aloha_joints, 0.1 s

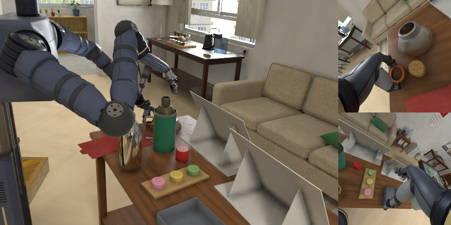R joints 61 36 -43 130 48 -115 62, 468 -148 428, 0 0 -100, 100 0 0, 96, tips 15 -12 123, 21 106 124, 4 106 125, -13 107 122, -28 104 102. L joints 54 55 -101 68 26 -32 96, 541 481 18, 0 0 -100, -85 -52 0, 52, tips 15 -13 124, 24 -79 125, 6 -79 125, -10 -43 56, -22 -42 51. Torso joints 818. Camera 297 -1121 749, 20 90 -38, 98 -20 5
[0.940, 0.967, -1.766, 1.190, 0.447, -0.561, 1.683, 0.54, 0.015, -0.013, 0.124, 0.024, -0.079, 0.125, 0.006, -0.079, 0.125, -0.010, -0.043, 0.056, -0.022, -0.042, 0.051, 1.063, 0.627, -0.743, 2.270, 0.833, -2.013, 1.078, 1.00, 0.015, -0.012, 0.123, 0.021, 0.106, 0.124, 0.004, 0.106, 0.125, -0.013, 0.107, 0.122, -0.028, 0.104, 0.102, 0.818]

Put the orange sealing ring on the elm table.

[0.932, 0.961, -1.762, 1.181, 0.435, -0.558, 1.694, 0.58, 0.015, -0.010, 0.124, 0.023, -0.082, 0.125, 0.006, -0.081, 0.125, -0.010, -0.043, 0.056, -0.021, -0.042, 0.051, 1.064, 0.626, -0.743, 2.270, 0.834, -2.014, 1.078, 1.00, 0.015, -0.012, 0.123, 0.021, 0.106, 0.124, 0.004, 0.106, 0.125, -0.013, 0.107, 0.122, -0.028, 0.104, 0.102, 0.818]
